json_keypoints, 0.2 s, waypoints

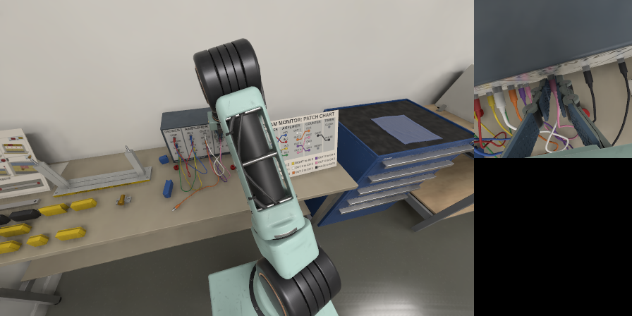R 681 34 153, 37 0 -93, -2 -100 -1, 12. Base. Head -14 46. Camera -1 115 706, 67 -17 -72, -25 -97 0
{"arm": {"points": [636.6, 33.5, 264.3, 681.2, 49.6, 152.9, 680.5, 17.4, 152.6]}, "base": [0.0, 0.0, 0.000], "head": [-0.248, 0.800]}

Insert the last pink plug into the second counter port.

{"arm": {"points": [632.9, 33.6, 264.6, 678.6, 54.9, 153.5, 677.6, 10.4, 153.4]}, "base": [-0.3, 0.3, 0.000], "head": [-0.248, 0.785]}
